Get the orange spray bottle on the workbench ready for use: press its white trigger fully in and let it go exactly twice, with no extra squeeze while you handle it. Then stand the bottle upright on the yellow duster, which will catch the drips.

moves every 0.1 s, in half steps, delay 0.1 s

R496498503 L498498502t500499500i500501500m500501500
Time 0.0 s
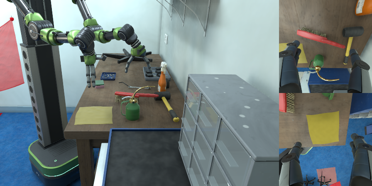C524 R438602511508600497511496401126t500425646i512574647m488574647e363545544 L497602562503600497600497503126t500575645i512426647m488426647e417558625

R493498497497502496500 L501496506497496496500t500495500i500505500m500505500
R488498490492506489500 L507490513492492489500
R482500479486510480500 L512484522486486482500t500495500i500505500m500505500
R476500472483514473500 L518478531481480475500t500495500i500504500m500504500
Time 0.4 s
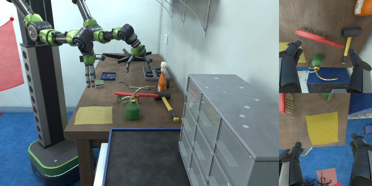C524 R437602509513599493508492401126t500425646i512574647m488574647e360549546 L498601563508599493600493507122t500570646i512431647m488431647e416560627

R465498458483518473500 L522476539478476470500t500495500i500505500m500505500
R454498440483522475500 L526476540475474468500t500495501i500503501m500503501
R443498426486524480500 L528476537475474468500t500484503i500512502m500512502
R437500416489526484500 L528478537475472468500t500494501i500504501m500504501
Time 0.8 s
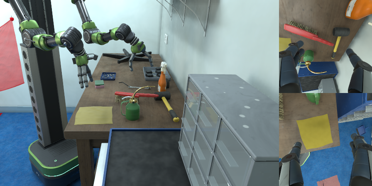C524 R430602500526595481495482402126t500425646i512574647m488574647e349558548 L503597569526595483595478523109t500563647i512437648m488437648e411566634

R435500415491526487500 L527480535475472468500t500487501i500510501m500510501
R433500417492526489500 L528482537475472468500t500508497i500495498m500495498
R429500420492526491500 L525482536475474466500t500509498
R426498423493524493500 L523486532475474466500
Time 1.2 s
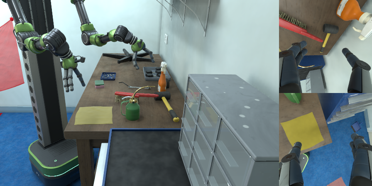C524 R420602485528592473479478405126t500425646i512574647m488574647e341561546 L508594574546585476584466541104t500560646i512440647m488440647e406569640

R424498425493524495500 L515490524471466477500
R423498427495524495500 L507494513466456494500
R421498430495524495500 L503496506456440513500
R419500430495524495500 L500498502445426523500
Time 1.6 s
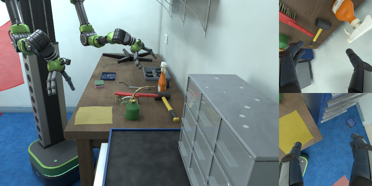C524 R407602473527590466465476409126t500425646i512574647m488574647e334563544 L510593577558577473569471566111t500565646i512437646m488437646e405570641

R418500434493524497500 L500498500436416529500
R416500437493524497500 L498498500433410531500
R422498444495522497500 L498498502431410534500
R430496454495518497500 L499498504431410534500
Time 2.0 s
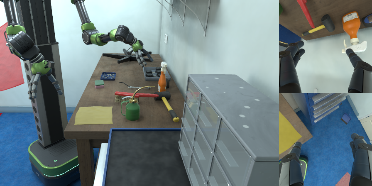C524 R395603462524589460454474415126t500425646i512574647m488574647e330564543 L511593577559576473536506593112t500565646i512437646m488437646e409567636

R449498469498512498500 L499498504431410534500
R471498485 L499496504431408534500
L500498502431410534500
L501498504431410534500
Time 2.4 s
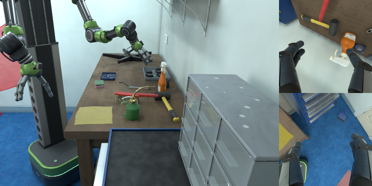C524 R387602457523588458448474418126t500425646i512574647m488574647e326565542 L510593577559576473474549583112t500565646i512437646m488437646e418561632

L501498504431410534500
L499498504431410534500
L499498504431410532500
L498498502429410532500
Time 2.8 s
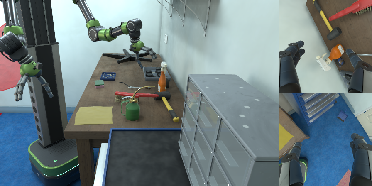C524 R387602457522588458448474418126t500425646i512574647m488574647e326565542 L511593577559577474431564534112t500565646i512437646m488437646e422560635

L498498502429410532500
L498498502429410532500
L496500503429410532500
L499498504429410532500
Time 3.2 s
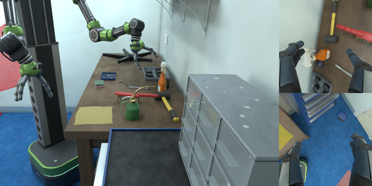C524 R387602457522588458448474418126t500425646i512574647m488574647e326565542 L511593577559576474420551469112t500565646i512437646m488436646e420563641

L497500505435416531500
L498498502442426526500
L501496506460438516500
L508494511481446506500
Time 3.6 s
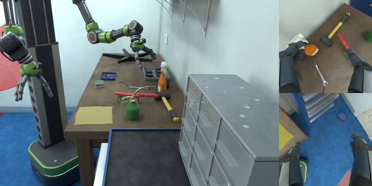C524 R387602457522588458448474418126t500425646i512574647m488574647e326565542 L511593577558577474436523426112t500565646i512437646m488436646e417567645

L518490519500452498500
L525490526509454496500
L532488530511454496500
L535490532511454496500
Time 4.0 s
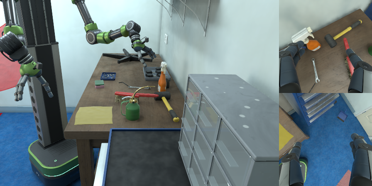C524 R387602457522588458448474418126t500425646i512574647m488574647e326565542 L515592581564577493463522410112t500565646i512436646m488436646e414567645

L535496534513452495500
L537500534513452493500
L537506532513454493500
L536512530513454495500
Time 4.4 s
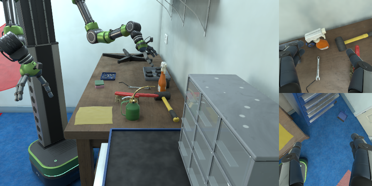C524 R387602457522588458448474418126t500425646i512574647m488574647e326565542 L521591586565575513486529405112t500565646i512436646m488436646e416566642

L533516524511458496500
L528518519509464496500
L519514513507474497500
hold
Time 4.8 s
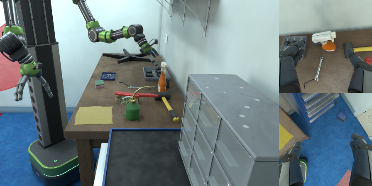C524 R387602457522588458448474418126t500425646i512574647m488574647e326565542 L526594590561572533509535407112t500565646i512436646m488436646e420562638

hold
hold
hold
hold
L498500502
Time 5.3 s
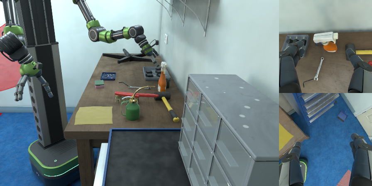C524 R387602457522588458448474418126t500425646i512574647m488574647e326565542 L527595591560571537513536408112t500565646i512436646m488436646e421561637

L499500504
R498496502
L497498505
hold
hold
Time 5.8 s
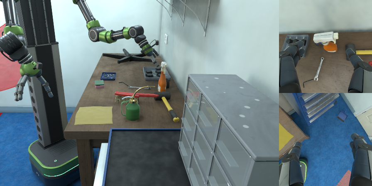C524 R387602457522588458448474418126t500425646i512574647m488574647e326565542 L527595591560571537513536408112t500565646i512436646m488436646e421562637

hold
L501500504
L510510510
L522524518
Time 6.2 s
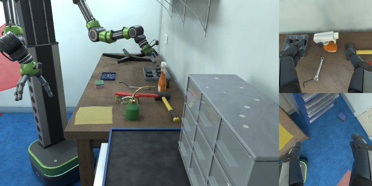C524 R387602457522588458448474418126t500425646i512574647m488574647e326565542 L527595592560571537513536408112t500565646i512436646m488436646e421562637

L536540526
L543550530
L545552530
L540546529
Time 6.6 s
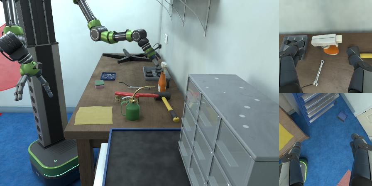C524 R387602457522588458448474418126t500425646i512574647m488574647e326565542 L534603596560571537513537408112t500565646i512436646m488436646e425560638

L529536521
L520524517
hold
hold
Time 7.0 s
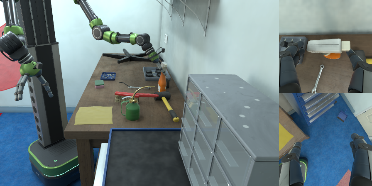C524 R387602457522588458448474418126t500425646i512574647m488574647e326565542 L538608599560571537513536408112t500565646i512436646m488436646e428558638

L498500502
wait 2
Lt500492500i500509500m500509500
Lt500488500i500513500m500513500
Lt500488500i500513500m500513500
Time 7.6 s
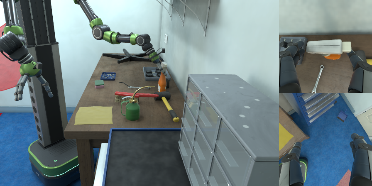C524 R387602457522588458448474418126t500425646i512574647m488574647e326565542 L539608599560571537513536408109t500564646i512438646m488438646e428558638

Lt500489500i500512500m500512500
Lt500489500i500513500m500513500
Lt500501500i500501500m500513500
Lt500493500i500505500m500505500
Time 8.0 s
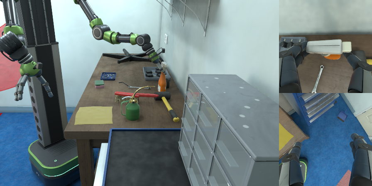C524 R387602457522588458448474418126t500425646i512574647m488574647e326565542 L539609599560571537513536408084t500552645i512451646m488452646e428558638

Lt500478499i500515500m500514500
Lt500464495i500525498m500522498
Lt500463494i500528497m500527497
Lt500465492i500532495m500531495
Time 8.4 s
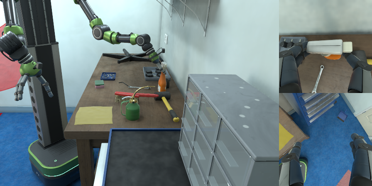C524 R387602457522588458448474418126t500425646i512574647m488574647e326565542 L538609599560571537513537408076t500546646i512453646m488454647e428558638

Lt500467492i500534494m500532494
hold
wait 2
L496494503
hold
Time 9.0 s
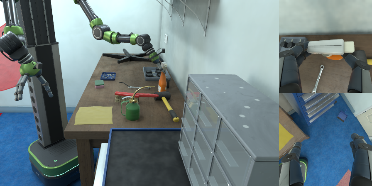C524 R387602457522588458448474418126t500425646i512574647m488574647e326565542 L538609599560571537513537408070t500543645i512455647m488457647e428558638

hold
L498494500
hold
hold
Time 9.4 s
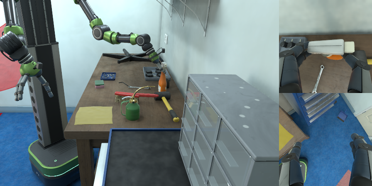C524 R387602457522588458448474418126t500425646i512574647m488574647e326565542 L538609599560571537513537408070t500543645i512456647m488458647e427558638

Lt500482497i500516498m500515498
Lt500499500i500500501m500500501
Lt500501500i500498500m500498500
Lt500502500i500497500m500497500
Lt500499500i500498499m500498499
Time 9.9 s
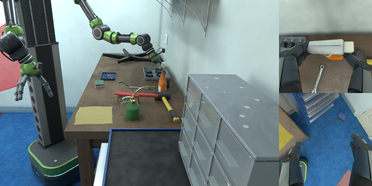C524 R387602457522588458448474418126t500425646i512574647m488574647e326565542 L538608599560571537513536408082t500551645i512451647m488453647e428558638

Lt500502501i500496500m500496500
Lt500507501i500490500m500490500
Lt500508501i500489500m500490500
Lt500506500i500494500m500494500
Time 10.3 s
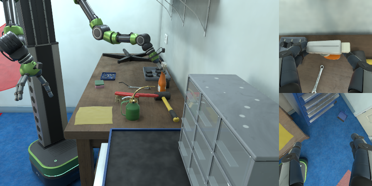C524 R387602457522588458448474418126t500425646i512574647m488574647e326565542 L538608599560571536513536408094t500555646i512444647m488445647e427558638

Lt500501500i500501500m500499500
Li500503500
hold
Lm500501500
hold
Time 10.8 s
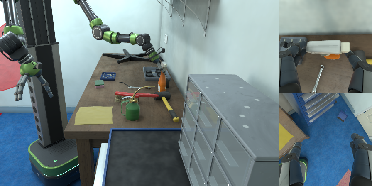C524 R387602457522588458448474418126t500425646i512574647m488574647e326565542 L538608599560571537513536408099t500558646i512443647m488443647e428558638

hold
Lt500492500i500508500m500507500
Lt500489500i500512500m500511500
Lt500489500i500512500m500511500
Lt500489500i500505500m500511500
Lt500494500i500505500m500503500
Lt500480499i500516500m500514500
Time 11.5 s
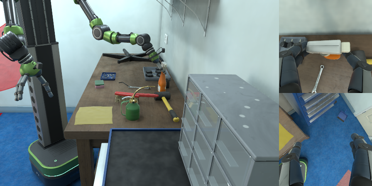C524 R387602457522588458448474418126t500425646i512574647m488574647e326565542 L538608599560571537513536408084t500551646i512449647m488450647e427558638

Lt500467495i500526498m500524498
Lt500464493i500529497m500528497
Lt500465491i500532495m500530495
Lt500466491i500534494m500530494
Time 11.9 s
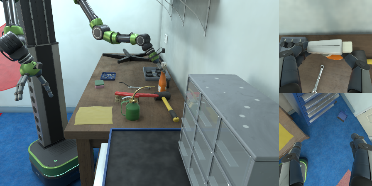C524 R387602457522588458448474418126t500425646i512574647m488574647e326565542 L538608599560571537513537408070t500542645i512454646m488456647e428558638

Lt500467491
Lm500530495
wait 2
Lt500482498i500517499m500515499
L496496501t500499500i500500501m500499500
L496494501t500501500i500498500m500498500
Lt500502500i500497500m500497500
L496494501t500499500i500498500m500498500
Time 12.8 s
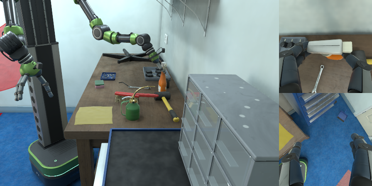C524 R387602457522588458448474418126t500425646i512574647m488574647e326565542 L538608599560571537513536408082t500550645i512450647m488451647e427558638

L494492499t500503500i500496500m500497500
L491486498t500513500i500486500m500487500
L487478496t500519500i500481499m500482499
L476460490t500514500i500488499m500487499
